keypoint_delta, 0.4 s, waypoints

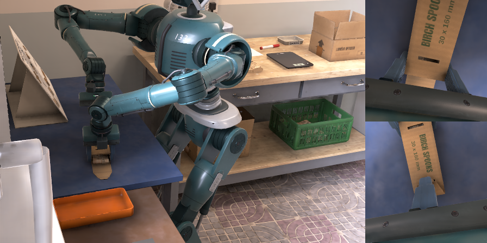R -246 818 1569, 10 91 -41, -97 0 -24, 0. L -218 863 1448, -6 96 27, 97 0 24, 61. Base. Camera 888, 3 44 90, 100 -6 0

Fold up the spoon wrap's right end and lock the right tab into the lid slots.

R500501504499500499499500499 L500500500492500498508500502
